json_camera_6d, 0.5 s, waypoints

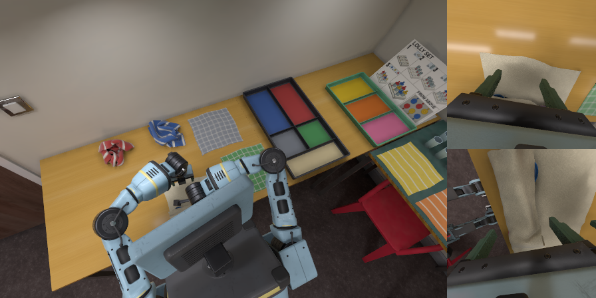R -110 266 1054, -4 46 89, -41 -82 41, 110. L -194 154 1102, -4 46 89, 96 -23 16, 80. Base. Camera 1943, 4 -46 -89
{"right": {"position": [-0.110, 0.266, 1.054], "rotation": [-0.913, 0.343, -0.222, -0.406, -0.817, 0.409], "gripper": 0.110}, "left": {"position": [-0.194, 0.154, 1.102], "rotation": [-0.273, -0.857, 0.437, 0.961, -0.227, 0.157], "gripper": 0.080}, "base": [0.000, 0.000, 0.000]}

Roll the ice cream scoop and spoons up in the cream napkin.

{"right": {"position": [-0.120, 0.294, 1.084], "rotation": [-0.913, 0.342, -0.223, -0.406, -0.817, 0.408], "gripper": 0.110}, "left": {"position": [-0.174, 0.173, 1.141], "rotation": [-0.404, -0.818, 0.410, 0.914, -0.343, 0.217], "gripper": 0.080}, "base": [0.000, 0.000, 0.000]}
